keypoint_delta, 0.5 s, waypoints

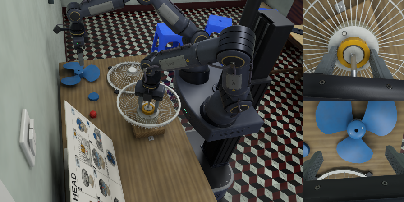R -284 745 1047, 0 100 0, -28 0 96, 110. L 53 763 741, 1 100 0, 97 -1 -23, 54. Base. Camera 1678, 6 70 71, 100 -9 0

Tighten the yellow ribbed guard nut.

R500500500 L500499499493501495506501507 B500500500
